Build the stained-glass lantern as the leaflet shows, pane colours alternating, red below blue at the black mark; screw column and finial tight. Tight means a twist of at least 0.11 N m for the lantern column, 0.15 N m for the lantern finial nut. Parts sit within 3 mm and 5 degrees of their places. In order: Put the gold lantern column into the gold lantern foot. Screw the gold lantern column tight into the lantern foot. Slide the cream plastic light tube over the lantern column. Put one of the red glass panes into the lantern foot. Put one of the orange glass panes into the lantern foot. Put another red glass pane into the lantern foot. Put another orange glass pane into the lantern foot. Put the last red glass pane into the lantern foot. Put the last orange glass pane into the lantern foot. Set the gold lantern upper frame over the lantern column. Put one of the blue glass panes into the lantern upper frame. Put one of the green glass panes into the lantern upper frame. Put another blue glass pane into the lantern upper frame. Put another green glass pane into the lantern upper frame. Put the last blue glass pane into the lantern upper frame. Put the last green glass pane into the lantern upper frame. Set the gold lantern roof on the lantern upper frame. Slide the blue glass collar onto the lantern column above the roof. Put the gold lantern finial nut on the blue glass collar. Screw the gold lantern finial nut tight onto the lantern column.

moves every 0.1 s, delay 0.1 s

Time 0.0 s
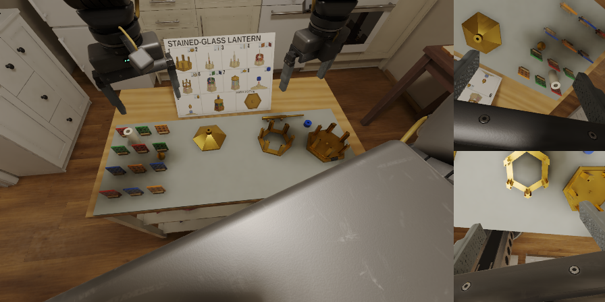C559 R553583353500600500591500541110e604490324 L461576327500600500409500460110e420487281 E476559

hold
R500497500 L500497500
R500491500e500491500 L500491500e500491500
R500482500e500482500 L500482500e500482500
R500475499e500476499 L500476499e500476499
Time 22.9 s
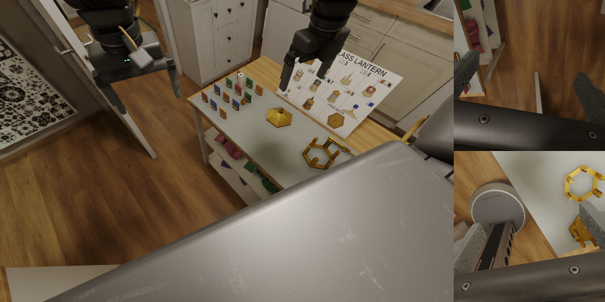C559 R553583354500600500591500541110e604490325 L461575327500600500409500460110e420487282 E476559

B503500482
B504500474
R503499498 B504500467
B505500461
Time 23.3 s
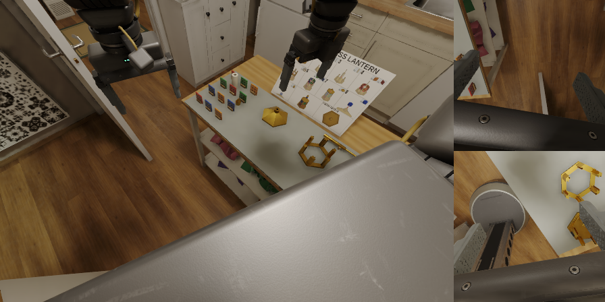C559 R553583353500600500591500541110e606490323 L461576327500600500409500460110e421487282 E476559

L501500501 B506500455
B507500449
B508500443
R501500499 B508500438
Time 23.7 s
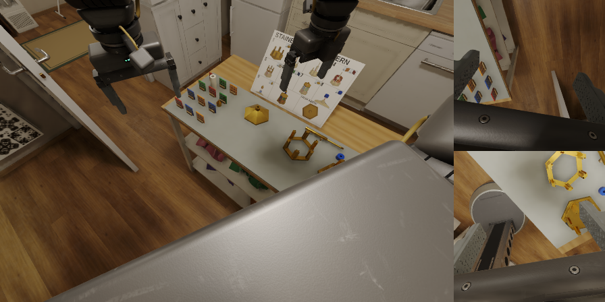C559 R553583353500600500591500541110e607490322 L461576327500600500409500460110e422487283 E476559

B509500433
B510499428
R501500500 L501500500 B510499424
B510499423
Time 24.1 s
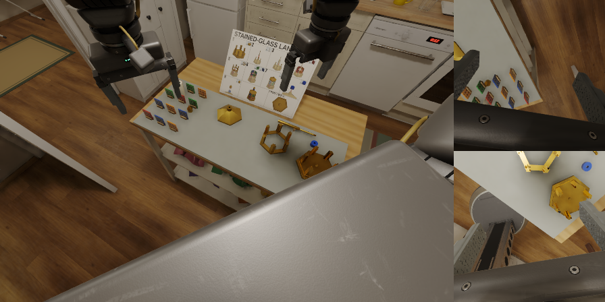C559 R553583353500600500591500541110e607490322 L461576327500600500409500460110e422487284 E476559

B511499420
B511499418
B511499417
B512499415
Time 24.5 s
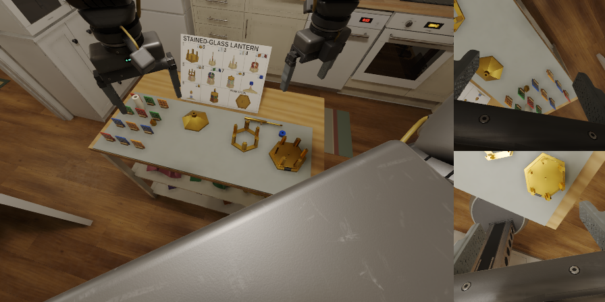C559 R554583353500600500591500541110e608490321 L462576327500600500409500460110e422487284 E476559

B512499415
B511499418
B511499418
B511499421
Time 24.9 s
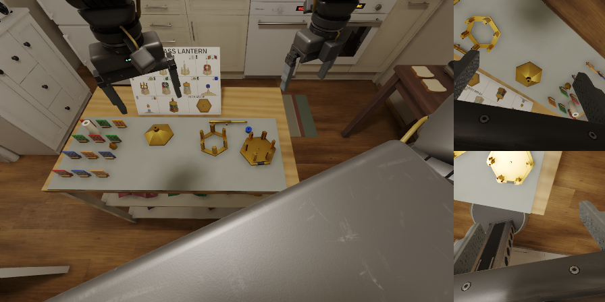C559 R554584353500600500591500541110e604490324 L461576327500600500409500460110e420487281 E476559

B510499423
B510499425
B509499431
B509499435
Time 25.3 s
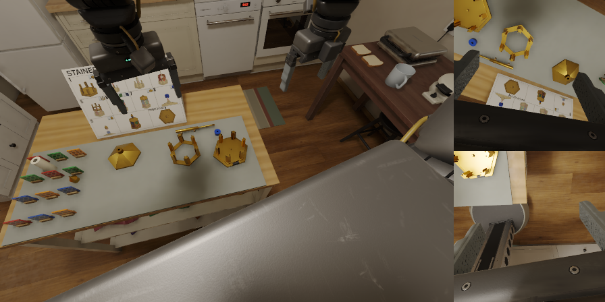C559 R553583353500600500591500541110e607490322 L461576327500600500409500460110e422487284 E476559

B508499439
B507499444
B506499452
R499499499 B506499458
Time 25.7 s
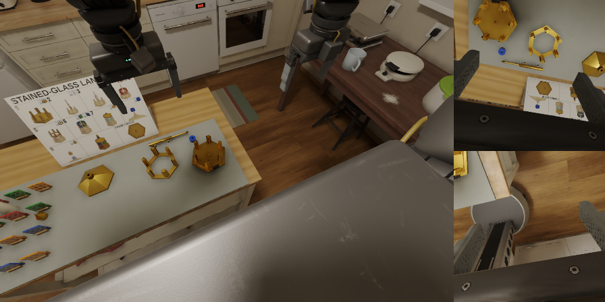C559 R553584353500600500591500541110e606490323 L461576327500600500409500460110e421487283 E476559

B505500463
R498500500 L498500499 B504500470
B503500477
B502500484
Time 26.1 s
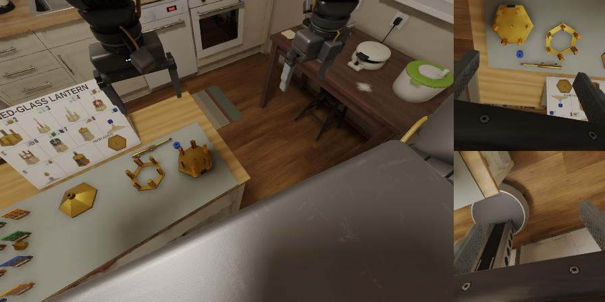C559 R553584353500600500591500541110e605490324 L461576327500600500409500460110e420487282 E476559

R499499500 B501500492
hold
hold
R499500499
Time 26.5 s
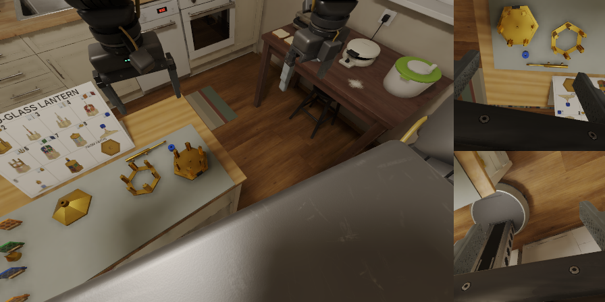C559 R553583354500600500591500541110e604490324 L461576327500600500409500460110e420487281 E476559

L499500500
hold
hold
E502500
E518500
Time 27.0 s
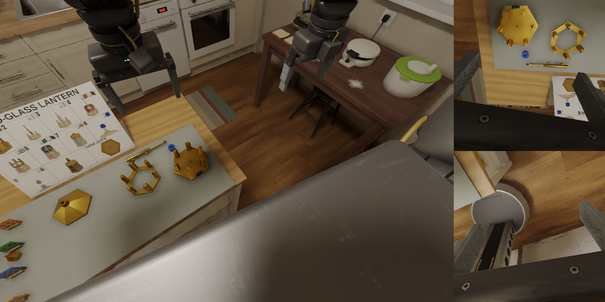C559 R553583353500600500591500541110e604490324 L461576327500600500408500460110e420487281 E476559

E547500
E581500
E606500
E615500
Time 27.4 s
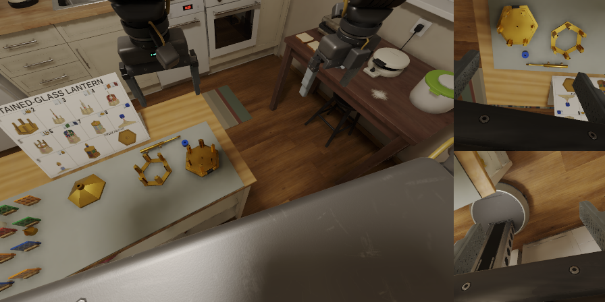C559 R578583340500600500598500520110e621490300 L482576334500600500402500480110e432487298 E488559

E605500
E577500
hold
hold
